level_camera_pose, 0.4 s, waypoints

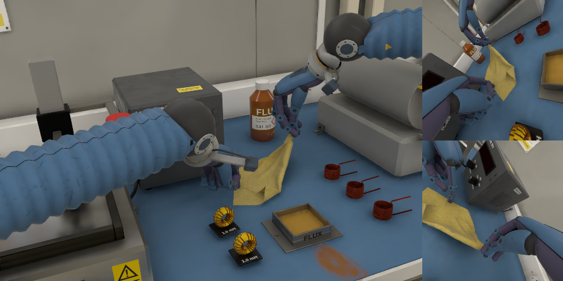R 164 385 847, 7 99 14, -87 0 50, 0, tips 12 41 144, 22 39 141, 6 50 145, -11 42 138. L -5 454 675, 1 100 5, -28 5 -96, 0, tips 35 -90 107, 29 -117 142, 6 -31 68, -9 -29 62. Camera 463, -2 43 90, 100 5 0
R541596462507599514413500550000t500500500i500500500m500500500r500500500 L499613419501600505472505404000t500500500i500500500m500500500r500500500

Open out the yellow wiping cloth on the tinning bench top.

Rt504518497i497492496m500489495 L498611415500600503471503404000i500503501m500501500
